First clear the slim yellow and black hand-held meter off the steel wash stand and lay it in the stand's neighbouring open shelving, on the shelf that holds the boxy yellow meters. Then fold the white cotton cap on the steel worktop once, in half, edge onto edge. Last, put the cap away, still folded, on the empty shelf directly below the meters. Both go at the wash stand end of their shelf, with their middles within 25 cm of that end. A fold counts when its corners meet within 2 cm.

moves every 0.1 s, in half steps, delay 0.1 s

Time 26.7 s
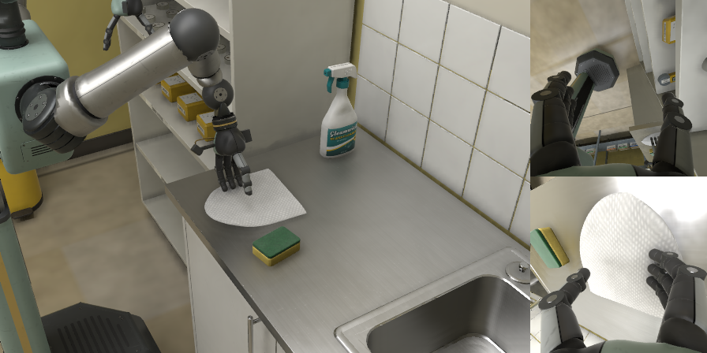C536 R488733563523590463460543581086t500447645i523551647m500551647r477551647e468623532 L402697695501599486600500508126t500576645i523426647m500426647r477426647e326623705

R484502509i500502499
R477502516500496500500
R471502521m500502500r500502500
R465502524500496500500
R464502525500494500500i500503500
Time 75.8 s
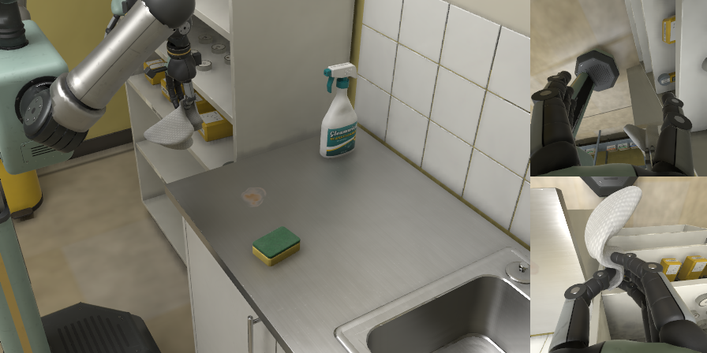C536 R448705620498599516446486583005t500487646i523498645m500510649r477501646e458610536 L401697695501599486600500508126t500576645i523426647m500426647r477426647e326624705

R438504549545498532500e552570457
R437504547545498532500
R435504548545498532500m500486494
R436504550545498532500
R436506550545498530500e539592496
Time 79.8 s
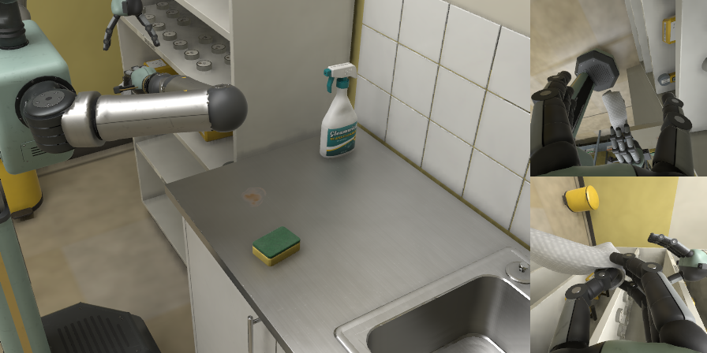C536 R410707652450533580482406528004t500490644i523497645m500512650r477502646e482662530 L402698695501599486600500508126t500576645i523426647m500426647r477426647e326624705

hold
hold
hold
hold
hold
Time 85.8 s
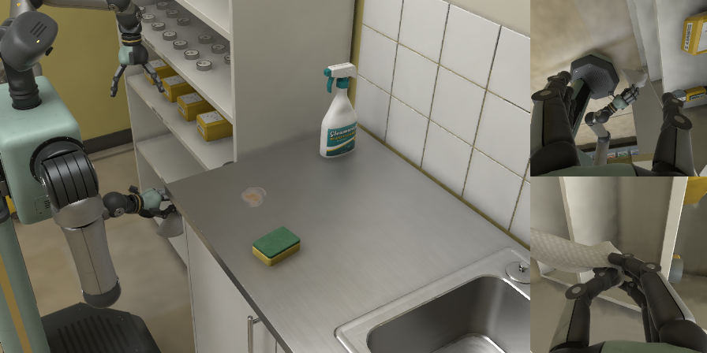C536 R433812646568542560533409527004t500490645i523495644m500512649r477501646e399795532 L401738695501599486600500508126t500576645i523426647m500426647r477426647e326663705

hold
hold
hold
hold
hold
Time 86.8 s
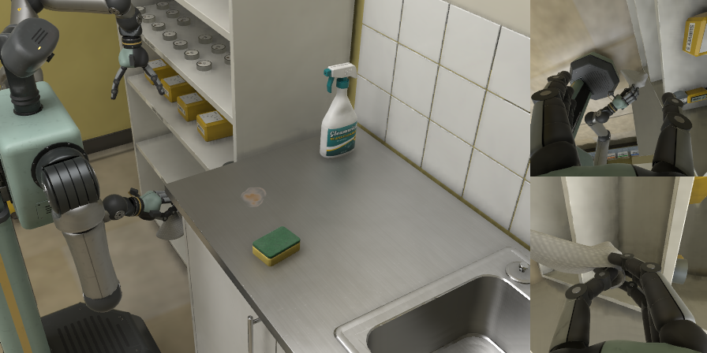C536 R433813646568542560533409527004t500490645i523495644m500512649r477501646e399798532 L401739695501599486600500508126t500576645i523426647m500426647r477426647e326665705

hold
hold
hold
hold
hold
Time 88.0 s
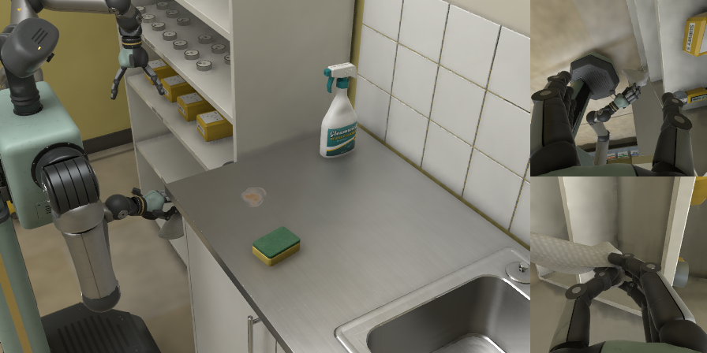C536 R435815649568541561532409527004t500490645i523495644m500512649r477501646e398798533 L401739695501599486600500508126t500576645i523426647m500426647r477426647e326665705

R554522566509490500500
R556522567511490499500
R557516564512492498500
R558510562511494496500
R559506559510496494500
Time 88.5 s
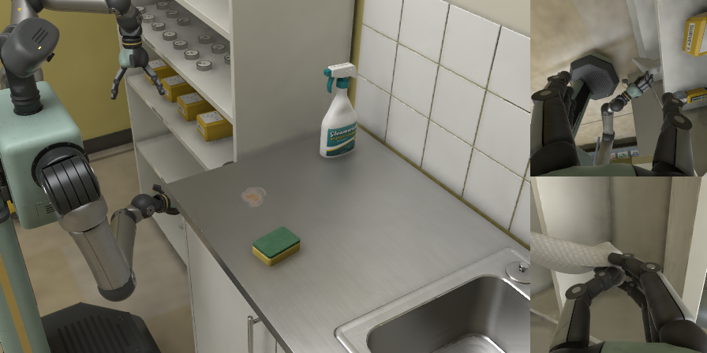C536 R450821667563536569529407522004t500490644i523495644m500512650r477501646e407796541 L402739695501599486600500508126t500576645i523426647m500426647r477426647e326665705

R558504557512498493500e531484551
R559504556512498493500
R557504555512498493500
R555506549510498494500
R552510539506500494500e526472554
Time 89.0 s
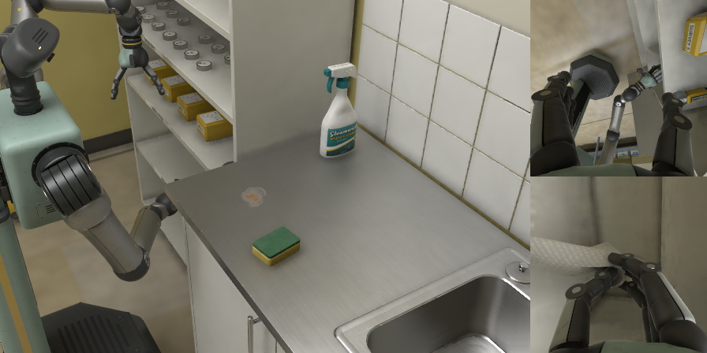C536 R465823683564524573523403512004t500490644i523495644m500512650r477501646e414792556 L402739695501599486600500508126t500576645i523426647m500426647r477426647e326665705

R544518512497502495500e524478535
R539528487491506496500
R532536471486508499500
R530538464484508500500
R528538461487508501500
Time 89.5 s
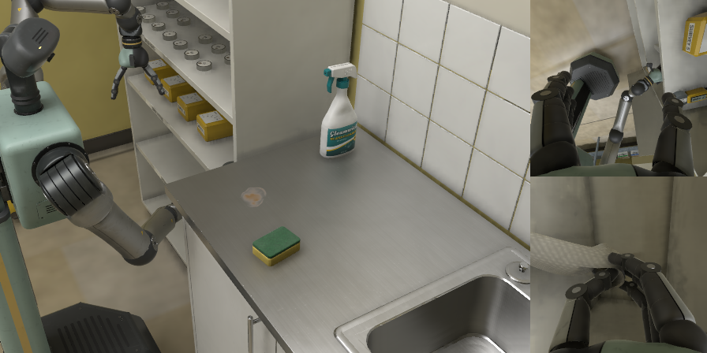C536 R477830685567525570520403516004t500490644i523495644m500512650r477501646e418787564 L401739695501599486600500508126t500576645i523426647m500426647r477426647e326665705

R526536460489508504500
R525536458489510504500
R523534459489510504500
R521536460489508504500
R520532461489508504500
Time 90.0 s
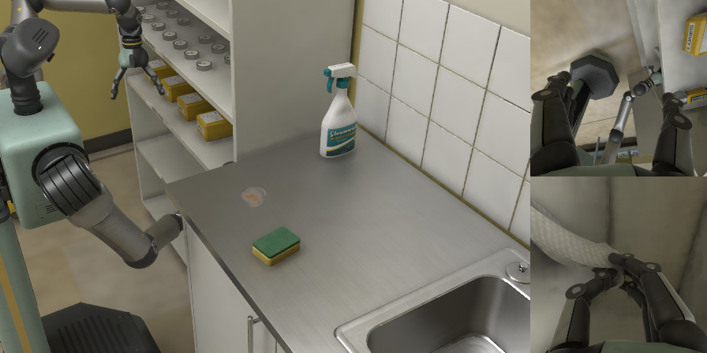C536 R485841675571535560524406526004t500490644i523495644m500512650r477501646e419788561 L401739695501599486600500508126t500576645i523426647m500426647r477426647e326665705

R517528461489508504500
R513526463488506502500
R513526463486506503500
R512524464488506502500
R506524467489506504500
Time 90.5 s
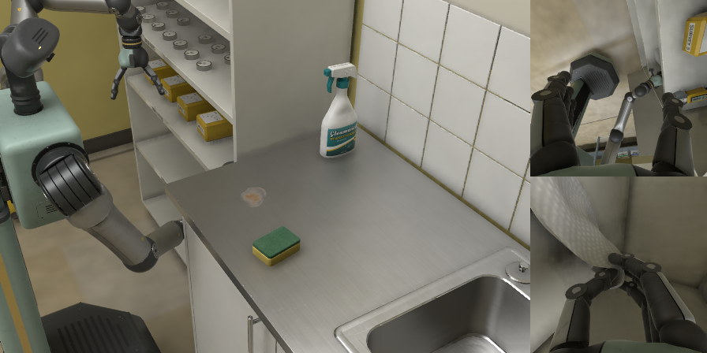C536 R490850665574544551529411535004t500490644i523495644m500512649r477501646e419789559 L401739695501599486600500508126t500576645i523426647m500426647r477426647e326665705

R499524473491508505500
R490520483494508506500
R484516488498510508500
R486512492499508507500
R490506494500506504500
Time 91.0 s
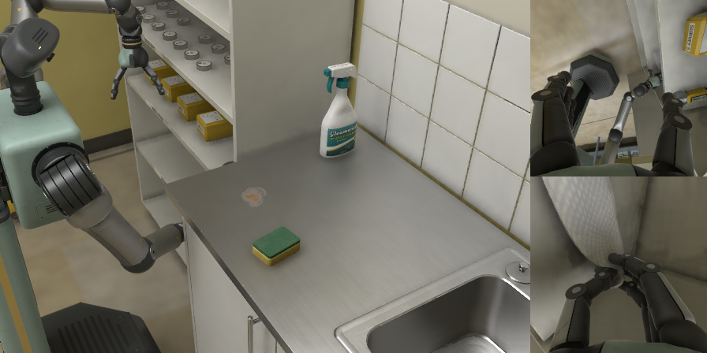C536 R489857658574552542537415539004t500490645i523495644m500511649r477501646e417790559 L401739695501599486600500508126t500576645i523426647m500426647r477426647e326665705

R495502496
hold
hold
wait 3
R500496500
hold
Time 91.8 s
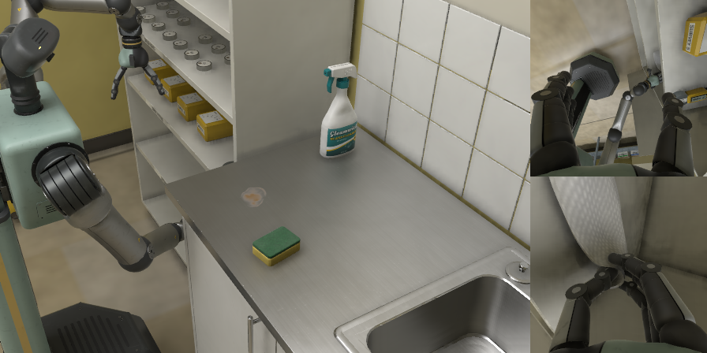C536 R488858658574553541539416538004t500490645i523495644m500511649r477501646e416790560 L401739695501599486600500508126t500576645i523426647m500426647r477426647e326665705

R500498500
hold
hold
hold
R498500501
R497504502499498498500
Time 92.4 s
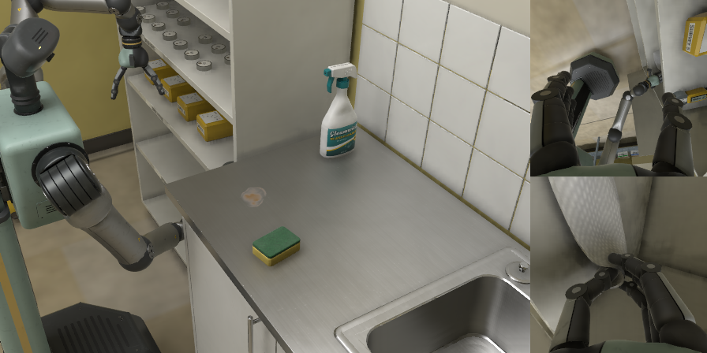C536 R488858658574553541539416538004t500490645i523495644m500511649r477501646e416790560 L401739695501599486600500508126t500576645i523426647m500426647r477426647e326665705

R497506502
R496506500e508496507
R494506501498498501500e510494506
R497508502497498499500e507494508
R497508502e506494510
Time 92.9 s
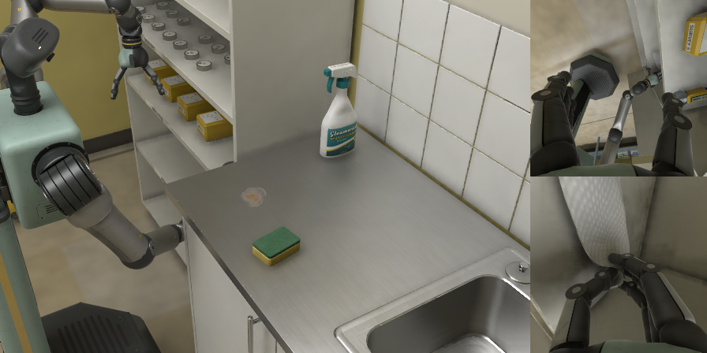C536 R487860659574553541538416539004t500490645i523495644m500511649r477501646e417789562 L402739695501599486600500508126t500576645i523426647m500426647r477426647e326665705

R497506502e505496509
R497502499500498500500e503496505
Re501498502
hold
hold
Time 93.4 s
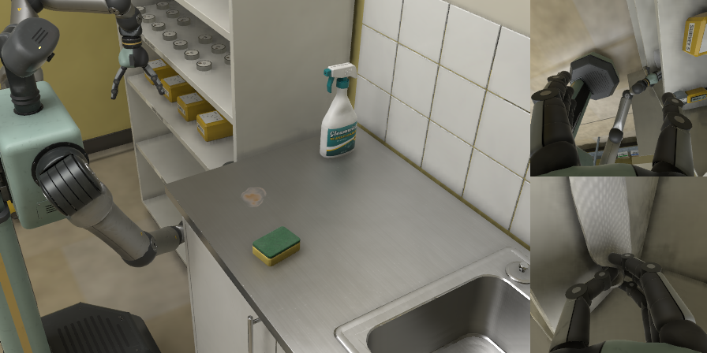C536 R486862659574553541537416540004t500490645i523495644m500511649r477500646e418788563 L401739695501599486600500508126t500576645i523426647m500426647r477426647e326665705

hold
R500498500r500496498
R500496500t500505497i500507502m500492496r500503500
R500494500t500493499i500514502m500504497r500514501
R502494499t500484500i500527502m500511497r500523501
R503492501t500483501m500513498r500522501
R503492501i500516501r500515500
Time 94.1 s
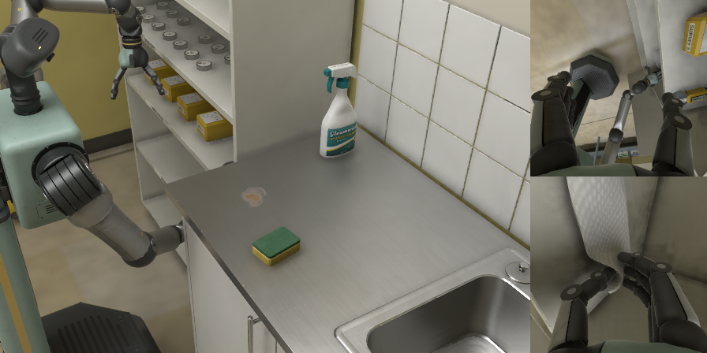C536 R486861659574553542537416540017t500482644i523512646m500517647r477516646e418788563 L401739695501599486600500508126t500576645i523426647m500426647r477426647e326665705

R501492502t500494500i500509501r500507500
R501494502m500502500r500502500
R503492501
R502492499
R495494496
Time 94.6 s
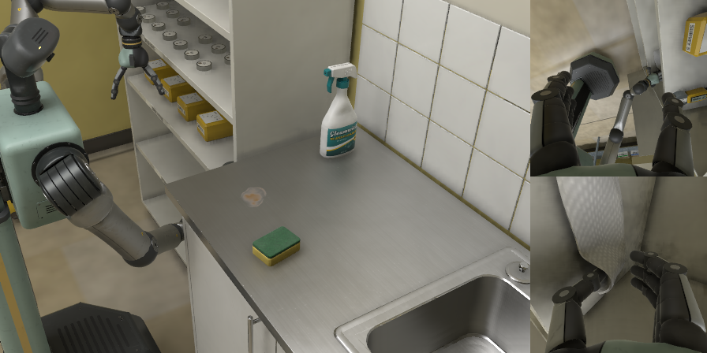C536 R487859660574553541537416540034t500473645i523525647m500525647r477525646e419788563 L401739695501599486600500508126t500576645i523426647m500426647r477426647e326665705

R486494492
R479494487
R475494484
R472496483
R471494482
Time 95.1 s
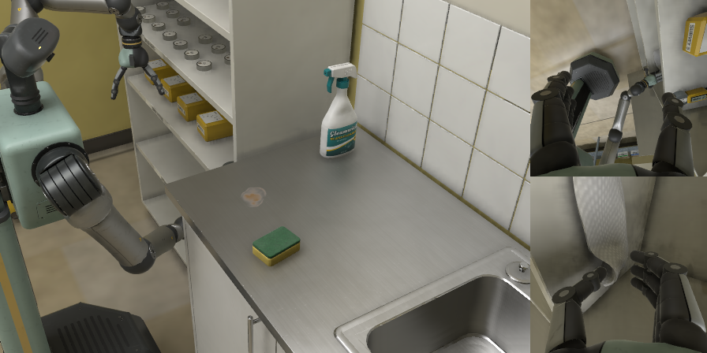C536 R482858658574553542537416540034t500473645i523525647m500525647r477525646e417790558 L401739695501599486600500508126t500576645i523426647m500426647r477426647e326665705

R466482480501502502500
R460472479502502503500
R458464478503502505500e495512459
R455456477505502504500e498510460
R454454475506502506500
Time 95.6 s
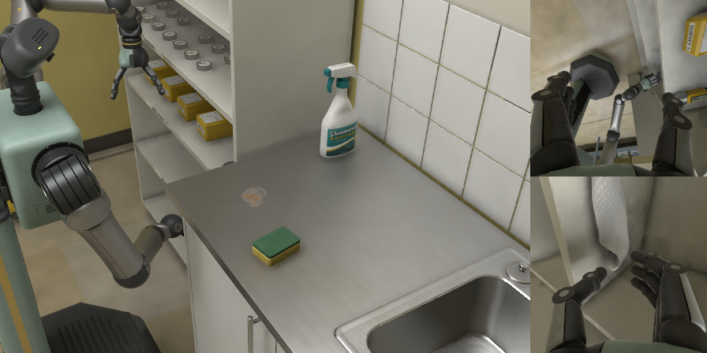C536 R472852652573555542540417539034t500473645i523525647m500525647r477525646e415793549 L401739695501599486600500508126t500576645i523426647m500426647r477426647e326665705

R457456476506502506500
R466464480503502505500
R474474487502502503500
R487486493
hold
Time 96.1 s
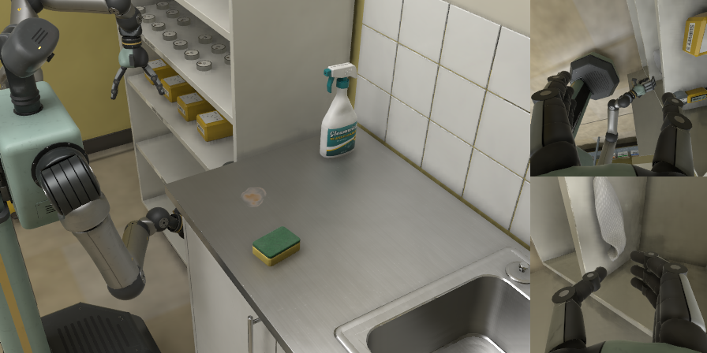C536 R463842647571556543545418535034t500473645i523525647m500525647r477525646e413795540 L401739695501599486600500508126t500576645i523426647m500426647r477426647e326665705

hold
hold
R508504498508506502500
R515510498517514506500
R524520498528522509500
R534526499537528513500
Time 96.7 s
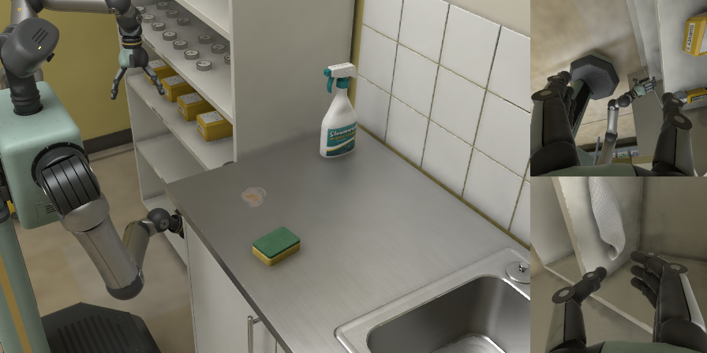C536 R464843647572555542548417528034t500473645i523525647m500525647r477525646e411796541 L401739695501599486600500508126t500576645i523426647m500426647r477426647e326665705

R538528499541530516500
R540528498541532516500
R538530499542532518500
R536528498539530517500e492496527
R529520498532524512500
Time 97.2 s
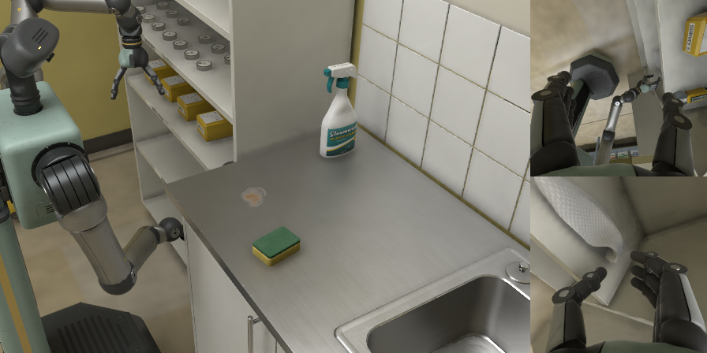C536 R475852647576551541562424481034t500473645i523525647m500525647r477525646e406796546 L401739695501599486600500508126t500576645i523426647m500426647r477426647e326665705

R520512498522516506500
R510506497511508503500
hold
hold
R499498498500500500500
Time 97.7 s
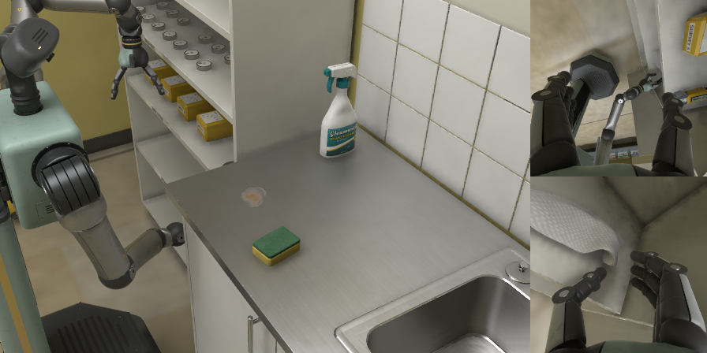C536 R480855647578549539563433460034t500473645i523525647m500525647r477525646e405795550 L401739695501599486600500508126t500576645i523426647m500426647r477426647e326665705

hold
R500498500e512498500
Re524498498
Re528496496
R504500500
R507502505
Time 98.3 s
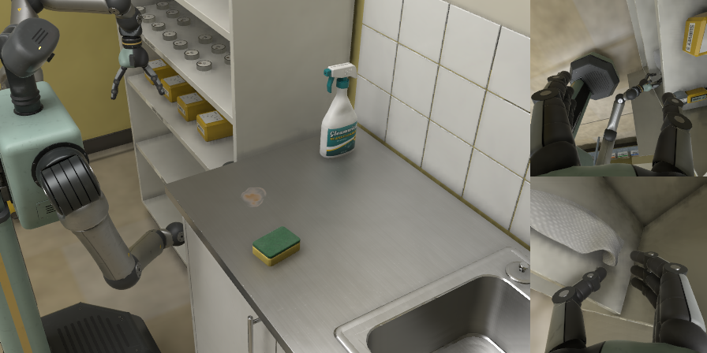C536 R480855647578549539563433460034t500473645i523525647m500525647r477525646e409795549 L402739695501599486600500508126t500576645i523426647m500426647r477426647e326665705

R511504512
R518506515
R520506514499500503500
R517502513
R518500511
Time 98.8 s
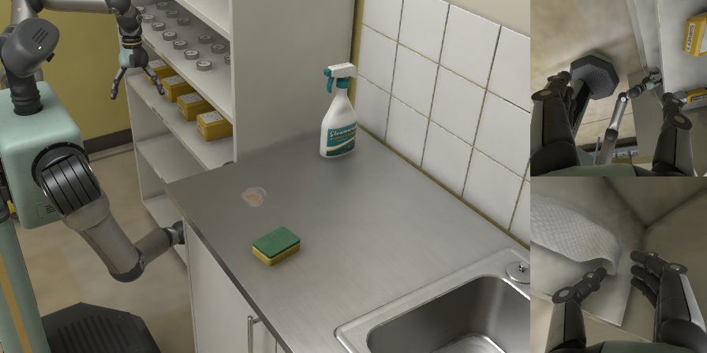C536 R484857651577550539563434460034t500473645i523525647m500525647r477525646e411793554 L401739695501599486600500508126t500576645i523426647m500426647r477426647e326665705

R519498510
R519498510
R519498510
R517498509e518490515
R512498505e519492510
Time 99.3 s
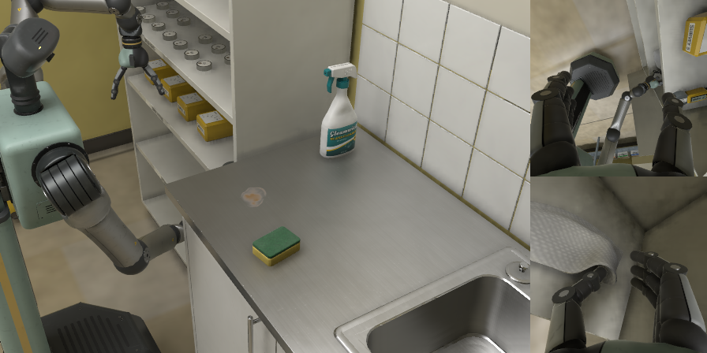C536 R489857654577550539563434460034t500473645i523525647m500525647r477525646e413791559 L401739695501599486600500508126t500576645i523426647m500426647r477426647e326665705

R508498502e513494507
hold
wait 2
Ri500499500m500499500
Rt500503500i500495500m500496500r500496500
R497498499t500504500m500495500r500495500
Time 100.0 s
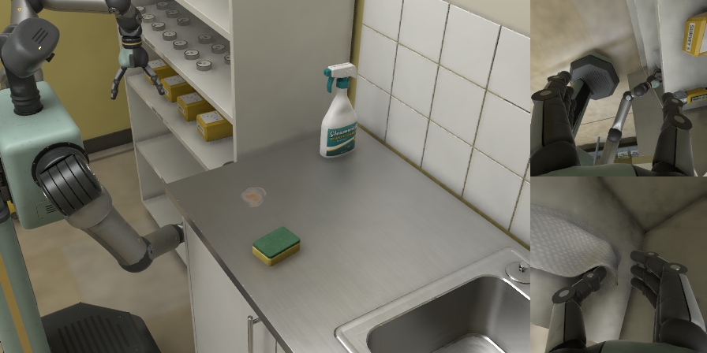C536 R490857655577551539564434460034t500473645i523525647m500525647r477525646e416790560 L401739695501599486600500508126t500576645i523426647m500426647r477426647e326665705

Ri500494500m500495500
R496500500501500497500t500504500i500494500m500495500r500495500
Rt500504500i500494500m500495500r500495500
R497498499t500504500i500494500m500495500r500495500
R497498499t500504500i500494500m500495500r500495500
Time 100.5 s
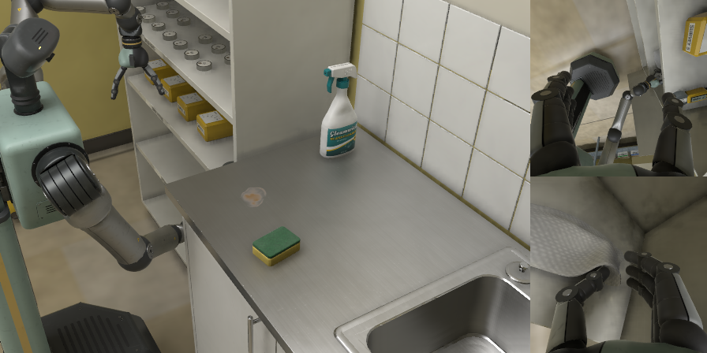C536 R490858655578550539563433460021t500479644i523516647m500517647r477518646e415790561 L401739695501599486600500508126t500576645i523426647m500426647r477426647e326665705

R496500500t500504500i500494500m500495500r500495500e507498501
R496500500t500504500i500494499m500495500r500495500e507498501
Rt500504500i500494499m500495500r500495500e501498502
R497498499t500504500i500495500m500495500r500495500
Rt500504500i500496500m500495500r500495500
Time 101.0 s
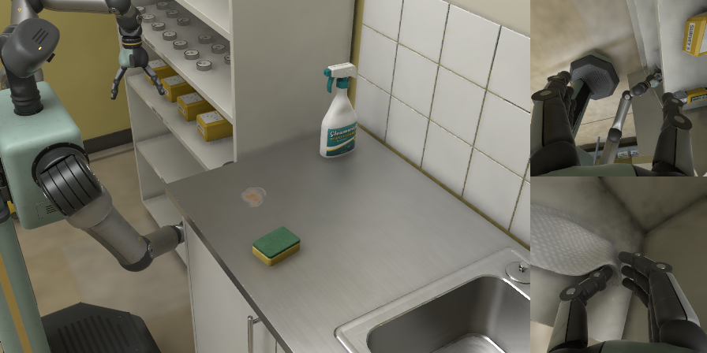C536 R489858656578550539563433460010t500484645i523507646m500511647r477511647e416790561 L401739695501599486600500508126t500576645i523426647m500426647r477426647e326665705

R497498499t500504500i500496500m500494500r500495500
Rt500505500i500495500m500494499r500495500
Rt500506500i500495500m500493499r500495500
Rt500504499m500492499r500495500
Rt500504498i500499499m500495498r500498499
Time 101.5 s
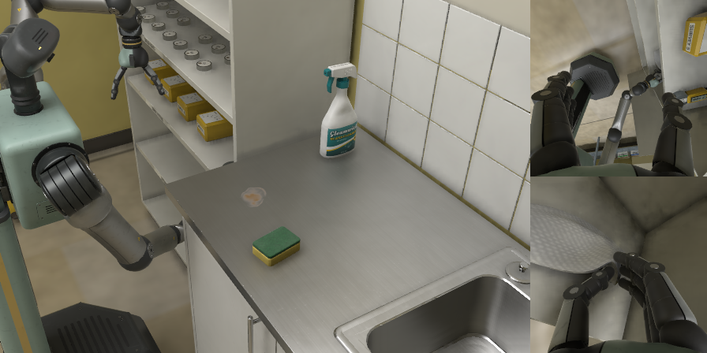C536 R488858656578550539563433460005t500485646i523501647m500508649r477504647e416790561 L401739695501599486600500508126t500576645i523426647m500426647r477426647e326665705

Rt500510496i500497498m500492496r500496498
Rt500514494i500495497m500490495r500495497
Rt500515494i500495498r500495498
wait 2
R500494500495494496500
R501486502487488489500
R499478503479482482500
R498472504472476475500
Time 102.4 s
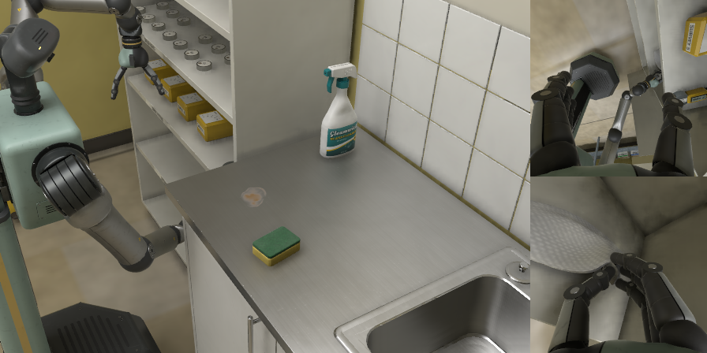C536 R489857656578549540562429466005t500486646i523498645m500509648r477500645e417790560 L401739695501599486600500508126t500576645i523426647m500426647r477426647e326665705

R498472505468474472500
R498472505465476471500
R498472505464480470500
R498476505461484467500e515486522
R496478509461488467500e508482535
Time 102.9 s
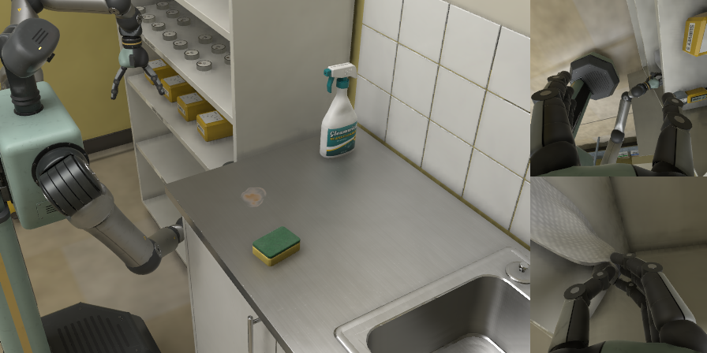C536 R488849658580540544543410504005t500487646i523498645m500509649r477500645e422789557 L401739695501599486600500508126t500576645i523426647m500426647r477426647e326665705

R497478511461488467500
R496480509461488467500
R497480506464490470500
R497482506473494476500
R498490504481496483500
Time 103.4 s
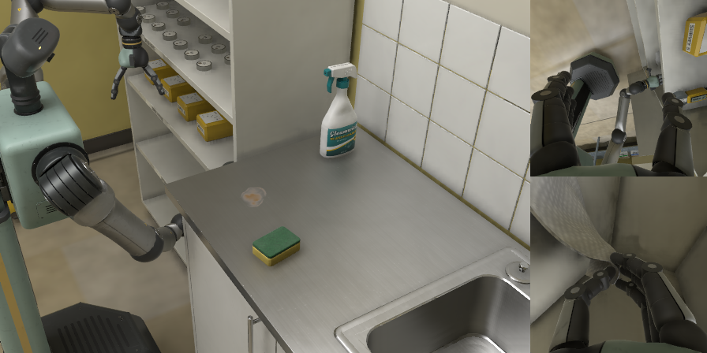C536 R488844661587530540512410541004t500487645i523498645m500510649r477500645e422785566 L401739695501599486600500508126t500576645i523426647m500426647r477426647e326665705

R498494501491498492500
hold
hold
hold
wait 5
R503502498498498501500
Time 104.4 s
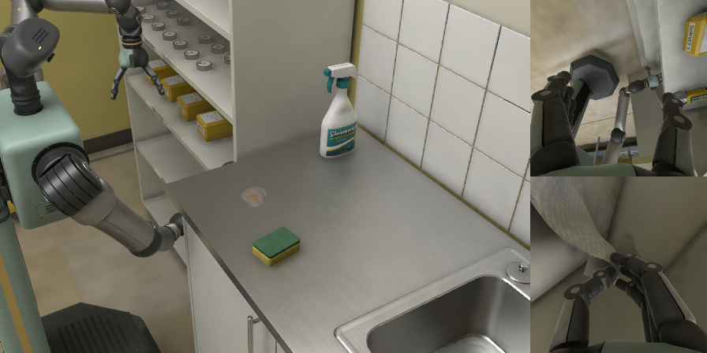C536 R487843661588527539504413549004t500487645i523498645m500510649r477500645e421784569 L401739695501599486600500508126t500576645i523426647m500426647r477426647e326665705

R508508498
R513512495498496504500
R514516497498496505500
R514520492498498505500
R504520491498500508500
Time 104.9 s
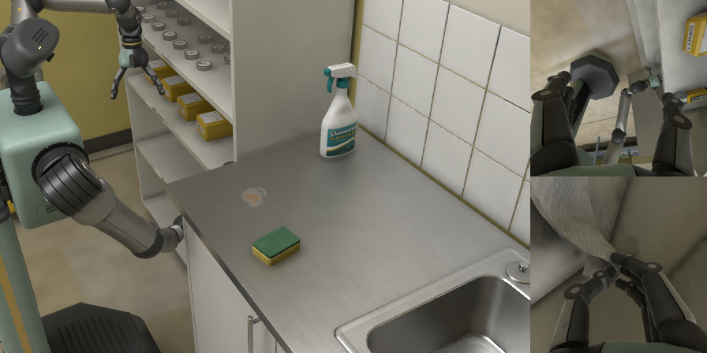C536 R490846661586530541505414551004t500487645i523498645m500510649r477500645e422784568 L401739695501599486600500508126t500576645i523426647m500426647r477426647e326665705

R497518483495504512500
R489516481496508514500
R485518478497510515500
R484518477497508515500
R484516477500506512500
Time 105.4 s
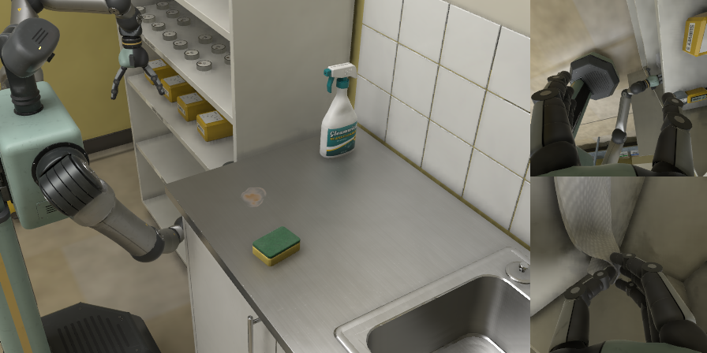C536 R489852657584540536518417553004t500487645i523497645m500509649r477500645e423786565 L401739695501599486600500508126t500576645i523426647m500426647r477426647e326665705

R484514477500504509500e504506482
R484514477501502506500e504508479
R485512478505500504500e501510477
R484514477506500503500e500510475
R485510478506500503500e498508476
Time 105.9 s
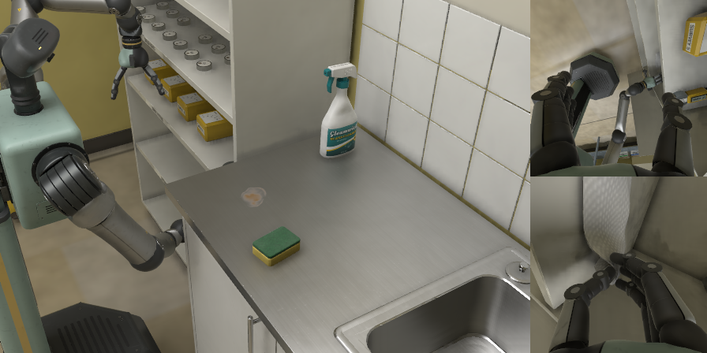C536 R485857651582547534526418551004t500487646i523497645m500509648r477500645e423788558 L401739695501599486600500508126t500576645i523426647m500426647r477426647e326665705

R487512477505498504500
R488510479505498504500
R489510481506498503500
R489510485506498503500
R493508488505500504500
